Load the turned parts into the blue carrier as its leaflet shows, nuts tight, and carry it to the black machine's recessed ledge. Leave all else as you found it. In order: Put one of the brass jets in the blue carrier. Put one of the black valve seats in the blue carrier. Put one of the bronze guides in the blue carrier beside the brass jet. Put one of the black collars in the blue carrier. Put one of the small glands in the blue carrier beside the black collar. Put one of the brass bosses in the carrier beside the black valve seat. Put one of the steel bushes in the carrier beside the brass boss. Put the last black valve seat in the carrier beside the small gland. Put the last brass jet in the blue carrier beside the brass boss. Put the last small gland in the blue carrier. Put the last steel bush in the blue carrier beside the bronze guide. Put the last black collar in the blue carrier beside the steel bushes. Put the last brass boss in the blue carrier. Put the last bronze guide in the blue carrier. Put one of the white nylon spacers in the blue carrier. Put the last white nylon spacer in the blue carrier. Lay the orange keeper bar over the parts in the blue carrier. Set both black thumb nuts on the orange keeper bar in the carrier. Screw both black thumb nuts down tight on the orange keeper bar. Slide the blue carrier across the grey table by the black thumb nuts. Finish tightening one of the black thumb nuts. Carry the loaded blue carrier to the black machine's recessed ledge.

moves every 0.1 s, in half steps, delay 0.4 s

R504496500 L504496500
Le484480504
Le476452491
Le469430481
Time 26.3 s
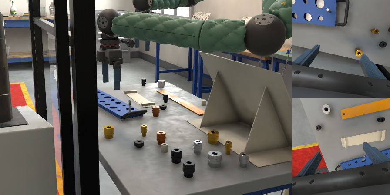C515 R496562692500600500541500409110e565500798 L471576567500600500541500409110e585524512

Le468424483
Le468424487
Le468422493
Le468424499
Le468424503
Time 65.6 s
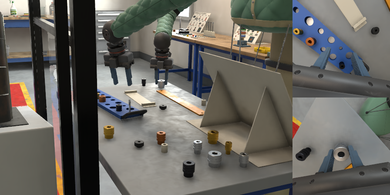C515 R521610714500600500597500478037e542518833 L480587614515597517587495450055e560478531

R498416498 L582496414508514492500e567500450
R494394492 L582496416508514492500e565494454
R471396475 L580496414510514492500e567494456
R449416457 L580498414510514492500
R426446440 L580498412510514492500
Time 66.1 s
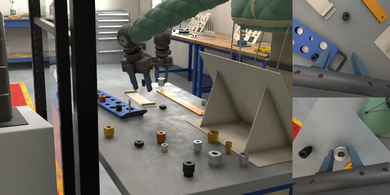C515 R521605714500600500597500478037e542516834 L501587592524594523579495439055e580478513

R414476430 L580498414510514492500
R410492424 L582496414510514494500e569496468
R412494426 L580496418508514494500e563490472
R410494428 L582494416508514494500
R410496426 L584496414510514492500
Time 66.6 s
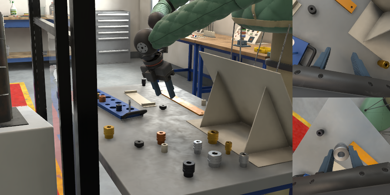C515 R512584706500600500597500478037e534514829 L521586571533591527571495429055e600476501

R408496427 L582498412510514492500
R410496426 L578506416508514492500e548500487
R410496428 L568526428506512494500e530508493
R410498428 L552544445506510496500e512518500
R408498429 L531548469
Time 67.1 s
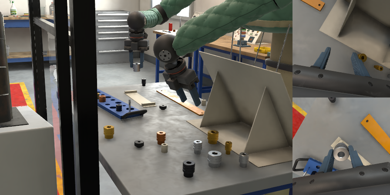C515 R488583687501600500597499478037e522528809 L542586549541586530561498421055e621474492

R408498429 L512534488
R408502429 L504518500
R412512432
R426538444 L502496504
R445564458
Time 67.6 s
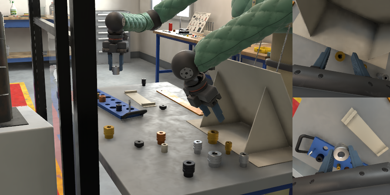C515 R465583668501600500597499478037e511534786 L557594532548582531553501415055e632476490

R469572479
R488562492
R498546504
R502530504
R502512502
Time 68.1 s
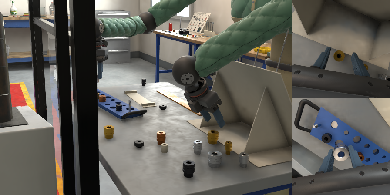C515 R444591651501600500597499478037e504536764 L557597532548582531553500415055e631477490

hold
hold
hold
hold
R500496506 L500496504
